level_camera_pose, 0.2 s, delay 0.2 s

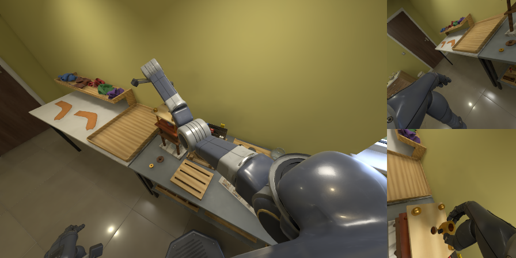R -145 409 627, 20 98 2, -11 0 99, 26, tips 15 25 124, 24 67 125, 6 66 125, -10 43 56, -22 42 51. L -380 605 27, -9 99 10, 67 13 -73, 96, tips 15 12 123, 21 -106 124, 4 -106 125, -13 -107 122, -28 -104 102. Base. Head -26 46. Camera 860, 0 72 70, 100 0 0
R464602407520598502489500599026t500500500i500500500m500500500r500500500l500500500 L405651257491599510567513427096t500500500i500500500m500500500r500500500l500500500 B500500500 E500500

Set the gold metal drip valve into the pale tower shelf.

R464608406517598503489499599011t501516496i499492498m500492497
